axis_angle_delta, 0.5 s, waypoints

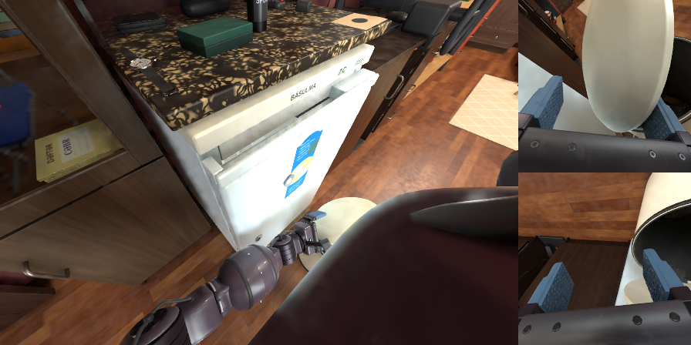R 179 -572 497, 23 -35 -91, 4 94 -35, 87. L 369 -352 459, -22 -95 -23, -67 32 -67, 94. Camera 363 -49 1063, 45 -40 -80, -66 -75 0

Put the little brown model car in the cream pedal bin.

right position: -2.2 -3.3 3.0; rotation: -1.00 0.03 -0.03 0.1
left position: -2.4 0.0 -1.0; rotation: -0.23 -0.66 -0.72 17.5
